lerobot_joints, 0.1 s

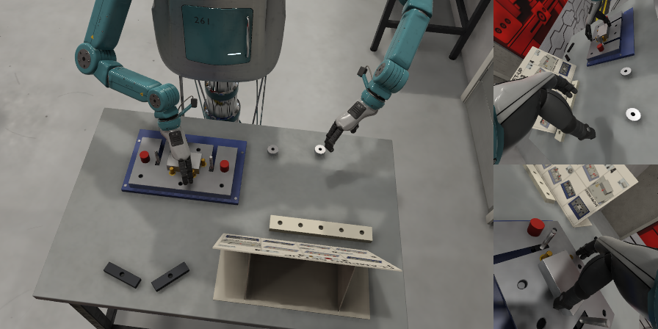R joints 26 29 -54 111 13 -71 40, 415 -88 67, 0 0 -100, 94 34 0, 96, tips 15 -11 123, 21 106 124, 4 106 125. L joints 86 89 -104 112 106 -40 -40, 374 369 184, 1 1 -100, -63 77 0, 83, tips 15 2 125, 21 -95 126, 4 -96 125. Torso joints 442. Base. Camera 1126 83 1180, -54 1 -84, -3 100 4
{"right_j1.pos": 26.3, "right_j2.pos": 28.8, "right_j3.pos": -54.4, "right_j4.pos": 111.0, "right_j5.pos": 13.3, "right_j6.pos": -70.8, "right_j7.pos": 40.4, "right_grip.pos": 100, "right_thumb_x.pos": 15.3, "right_thumb_y.pos": -10.6, "right_thumb_z.pos": 122.6, "right_index_x.pos": 21.1, "right_index_y.pos": 105.8, "right_index_z.pos": 124.1, "right_middle_x.pos": 3.9, "right_middle_y.pos": 106.2, "right_middle_z.pos": 125.3, "left_j1.pos": 86.1, "left_j2.pos": 89.0, "left_j3.pos": -103.9, "left_j4.pos": 112.3, "left_j5.pos": 105.6, "left_j6.pos": -39.6, "left_j7.pos": -40.4, "left_grip.pos": 86, "left_thumb_x.pos": 14.7, "left_thumb_y.pos": 2.1, "left_thumb_z.pos": 124.5, "left_index_x.pos": 21.3, "left_index_y.pos": -95.5, "left_index_z.pos": 125.6, "left_middle_x.pos": 4.0, "left_middle_y.pos": -95.8, "left_middle_z.pos": 125.2, "t1.pos": 442.4, "forward.pos": 0.0, "left.pos": 0.0, "turn_left.pos": 0.0}

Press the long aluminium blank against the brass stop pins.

{"right_j1.pos": 26.6, "right_j2.pos": 29.6, "right_j3.pos": -53.8, "right_j4.pos": 114.0, "right_j5.pos": 14.2, "right_j6.pos": -73.4, "right_j7.pos": 40.5, "right_grip.pos": 100, "right_thumb_x.pos": 13.7, "right_thumb_y.pos": -7.1, "right_thumb_z.pos": 123.4, "right_index_x.pos": 20.7, "right_index_y.pos": 105.7, "right_index_z.pos": 124.1, "right_middle_x.pos": 4.0, "right_middle_y.pos": 105.5, "right_middle_z.pos": 125.1, "left_j1.pos": 86.1, "left_j2.pos": 89.0, "left_j3.pos": -103.9, "left_j4.pos": 112.3, "left_j5.pos": 105.6, "left_j6.pos": -39.5, "left_j7.pos": -40.4, "left_grip.pos": 86, "left_thumb_x.pos": 14.8, "left_thumb_y.pos": 2.1, "left_thumb_z.pos": 124.6, "left_index_x.pos": 21.3, "left_index_y.pos": -95.5, "left_index_z.pos": 125.6, "left_middle_x.pos": 4.0, "left_middle_y.pos": -95.6, "left_middle_z.pos": 125.2, "t1.pos": 442.5, "forward.pos": 0.0, "left.pos": 0.1, "turn_left.pos": 0.0}
